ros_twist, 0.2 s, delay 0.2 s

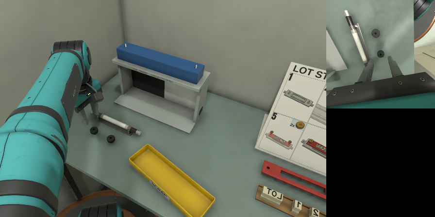R 293 135 88, 0 -1 -100, -99 15 0, 41. Camera -112 -262 627, 68 24 -69, 34 -94 2

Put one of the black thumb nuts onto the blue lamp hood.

twist: {linear: {x: -0.001, y: 0.002, z: -0.051}, angular: {x: 0.00, y: 0.00, z: 0.00}}
gripper: {position: 0.041}
